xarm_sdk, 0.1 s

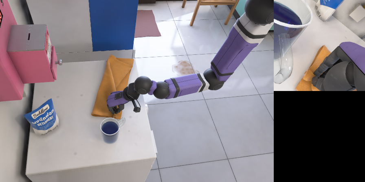R 467 28 34, -3 1 -100, 98 -17 -3, 0, tips 16 45 121, 19 59 122, 4 53 125, -12 49 120, -28 51 106. Base. Camera 533 587 1009, -15 -56 -81, -99 14 9
arm.set_servo_cartesian([467.3, 28.3, 33.8, -178.5, -0.2, 80.2])
arm.set_gripper_position(0)
arm.move_thumb(16.0, 44.7, 121.3)
arm.move_index(18.9, 58.6, 121.7)
arm.move_middle(4.1, 53.0, 125.0)
arm.move_ring(-12.5, 48.8, 119.7)
arm.move_little(-27.9, 51.3, 106.5)
base.move(0.0, 0.0, 0.0)

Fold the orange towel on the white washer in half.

arm.set_servo_cartesian([466.8, 28.1, 29.5, -178.5, -0.2, 80.1])
arm.move_thumb(22.3, 81.8, 94.5)
arm.move_index(20.0, 39.3, 114.0)
arm.move_middle(5.2, 35.7, 115.7)
arm.move_ring(-12.5, 48.7, 119.7)
arm.move_little(-27.6, 51.4, 106.4)
base.move(0.0, -0.3, 0.0)
